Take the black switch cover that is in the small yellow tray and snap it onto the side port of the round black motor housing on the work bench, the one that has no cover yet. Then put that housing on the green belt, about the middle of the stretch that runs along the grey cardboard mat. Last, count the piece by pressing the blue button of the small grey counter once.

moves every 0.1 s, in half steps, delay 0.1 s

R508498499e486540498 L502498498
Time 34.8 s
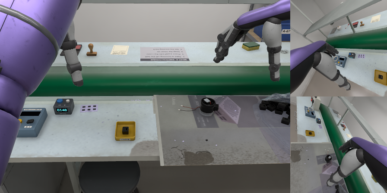C535 R585593431500600499427500568168t526482716i537682718m507683719r478684713l451681680e735509418 L435581402500600500572500431168t526518716i537318718m507317719r478316713l451319680e451556266

R508500501e490554489 Li499500500m500503500
Re486540498 Li496500500m500534497r500518502l500504502
Li493500499m501576474r501572489l503539511
Li492500499m503591433r503601448l510592492
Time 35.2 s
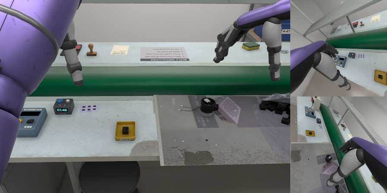C535 R585593431500600500427500568168t526481716i537682718m507683719r478684713l451681680e735511417 L435581402500600500572500431161t526518716i534318718m507344717r478332714l451324683e451556266

Li494499499m503561428r504580408l513602442
Lm503523453r504534429l508559422
Li499500500m501505483r501505469l502513443
Lm500501490l500499481
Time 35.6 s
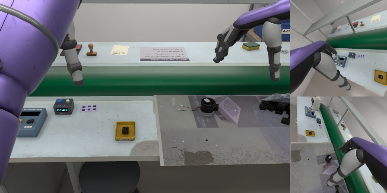C535 R585593431500600500427500569168t526481716i537682718m507683719r478684713l451681680e735511417 L435581402500600500573500431122t526519716i526317717m511424639r482431624l463434619e451556266

Lm500500492r500500496l501500496
Lr500500496l501500497
Ri501500500r500497500 Lr500500496
Ri502500500m501500500r500466500l501486507 Lr500500497l500499498
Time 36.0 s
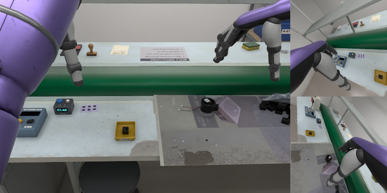C535 R585593431500600500427500569168t526481716i537682718m507683719r478684713l451681680e735511417 L435581402500600500572500431122t526519716i526317717m511424630r483431619l463433607e451556266

Ri504500500m503500500r501411475l506438509 Lr500499498l500499498
Rm503500500r504397424l512396474 Lr500499498l500499498
Rm503500500r504437412l511412423
Rr502483446l506461426
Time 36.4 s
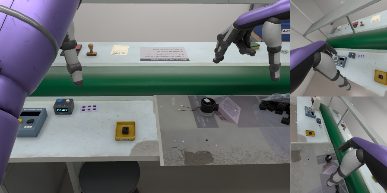C535 R585593431500600499427501569168t526481716i541682718m510683719r481574655l460583668e735511417 L435581402500600500572500431122t526519716i526317717m511424630r483430616l463432604e451556266

Rr501499485l500497462
Rr501500496l500504489
Rr501500496l501502494
Rt500505501i500492501m500495500r500501494l501501495 L504498497t500495501i500512502
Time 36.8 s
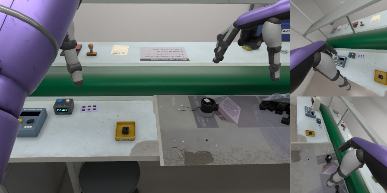C535 R585593431500600500427500569168t526481716i541682718m511683719r483569621l463568608e735511417 L435581402500600500572500431122t526519716i526317717m511424630r483430616l463432604e451556266

R504504501502506502500t500512502i500485501m500488500 L508504499500504500500t500488501i500519502
R500512502502510502500t500512501i501487500m500488500l500500499e471568497 L514514502500508500500t500487501i500516501
R492522503502518502500t500512500i501489500m500488500e456602491 L527530506500514500500t500487500i500512500
R485530508504526501500t500510500i500488500m500488500 L538544508502520500500t500487500i500512500
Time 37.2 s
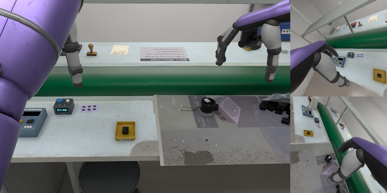C535 R584595432499600501431499572148t526494718i542666719m511670719r483570616l463568604e734515416 L437583403500600500569499428098t527505718i526337719m511424630r483430616l463432604e452556265

R483538509506530501500t500511500i500488500m500488500 L546558511502524500500t500487500i500512500
R481540507506532501500t500512500i500489500m500488500 L551564512502528500500t500487500i500512500
R479540507507534503500t500511500i500488500m500488500 L555566514502530500500t500488500i500512500
R479542507508534501500t500510500i500488500m500488500 L555566514504530499500t500489500i500512500
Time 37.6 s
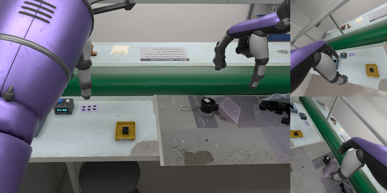C535 R580603434498600504451495587117t526509718i542650719m511654719r483570616l463568604e724541409 L447597406500600498553499415073t527488718i527354719m511424630r483430616l463432604e454561262

R479542507508534501500t500510500i500488500m500488500 L555566512504528499500t500489500i500512500
R477542508508532501500t500510500i500495500m500488500 L555568512504528499500t500490500i500512494e509510492
R477542508506532499500t500510500i500495500m500495500 L555566512504530497500t499490500i500512487
R477544510506534499500t500508500m500495500 L555566514506530497500t500490498i502512480
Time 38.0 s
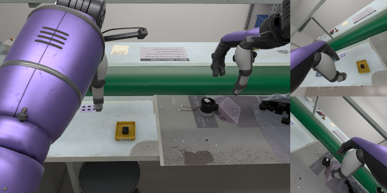C535 R575612437498599510475490596089t526522718i541638719m511638719r483570616l463568604e709563398 L459612409499600498532499405050t527474718i527372715m511424630r483430616l463432604e456564259

R477542510506534501500i500495499m500496499r500501497l500500499e400570471 L555568514506528497500t500490492i502510486
R479540507506532501500t500501500i500499500m500498500r500500499l501500500e405558475 L552566510506528497500t501491486i502510494
R481538507506530501500t500506499i500497500m500497500r500500499l500500499e409550476 L548556511506526497500t501492485i501508499
R483534507506526501500t500501500i500502501m500501501r500500501l500500501 L538544510506520497500t502489487
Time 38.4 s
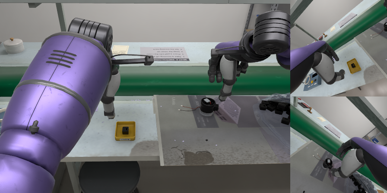C535 R569621440500599514501486599080t527528718i542634719m511635719r483570615l463568604e692578390 L470627412499600498510498400028t528460706i529386698m511424630r483430616l463432604e458566259

R488524504504518499500t500499500i500502500m500501500 L527530506504512497500t501490492
R494512501502510500500i500502500 L516516501504506497500t501492497
R500504498502504500500 L508504499504502499500t501495499
Lt499505503i500504499m500499500r500499499
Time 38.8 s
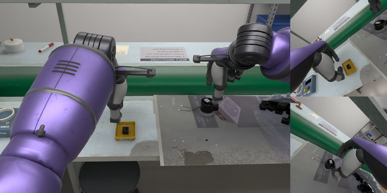C535 R567626441502599516514483598080t526529718i542635719m511635719r483570616l462568605e682584386 L475633414500600499500499400016t529449696i530389698m511424630r483430616l463432604e460567260

R502500498500500500500 Lt500499500i501510496m500499496r500499496l501499496
Lt500497499i500501500m500500501r500499500l501500500
Lt501495498m500500502r500500501
Li499496502
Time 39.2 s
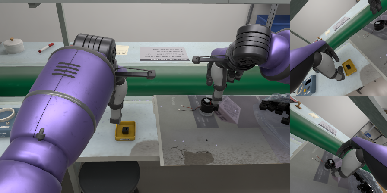C535 R567626441502599517514483598080t526529718i542635719m511635719r483570616l462568605e681584385 L475633414500600500501500400012t529447696i530393697m511424629r483429614l463432603e460567259

hold
hold
R504498497 L504496497
hold
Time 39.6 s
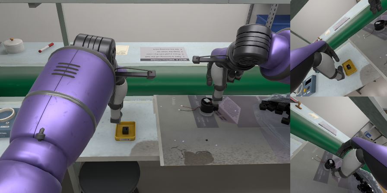C535 R567626441502599517514483598080t526529718i542635719m511635719r483570616l462568605e682584385 L475633414500600500501500400012t530446696i530391698m511424630r483429615l463432604e460567259

L504496497
hold
hold
L506508497
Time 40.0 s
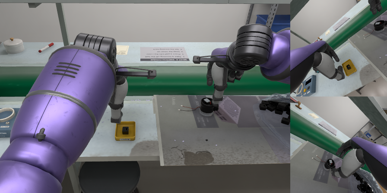C535 R567626441502599517514483598080t526529718i542635719m511635719r483570616l462568605e682584385 L475633414500600500501500400012t530446696i530391698m511424630r483429615l463432604e460567259

L510522498
L516544499
R502498500 L518558499
L518560497500498500500
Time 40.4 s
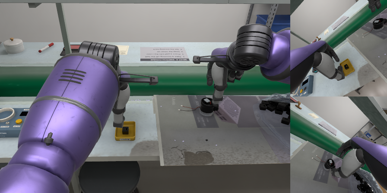C535 R567626441502599517514483598080t526529718i542635719m511635719r483570616l462568605e682584385 L477640414500600499501499400012t530446696i530390698m511424630r483429615l463432604e462569259

L514548498
L510534498
L504524497
L502512498
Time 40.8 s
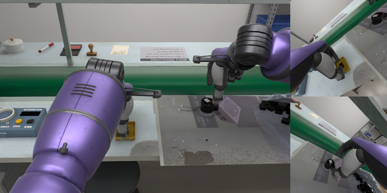C535 R567626441502599517514483598080t526529718i542635719m511635719r483570616l462568605e682584385 L480650414501600499501499400012t530446696i530390698m511424630r483429615l463432604e467571260

hold
hold
hold
hold
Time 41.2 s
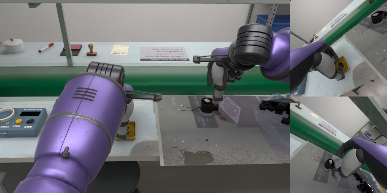C535 R567626441502599517514483598080t526529718i542635719m511635719r483570616l462568605e682584385 L480651414500600500502500400012t530446696i530390698m511424630r483429615l463432604e467572259

L502502498
L502508498
L502510498
L502510498
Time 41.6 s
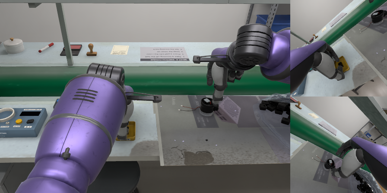C535 R567626441502599517514483598080t526529718i542635719m511635719r483570616l462568605e682584385 L480653414500600499501499400012t530446696i530390698m511424630r483429615l463432604e468572259

L502508498
L502508498
L502512498i500499500
L502496498
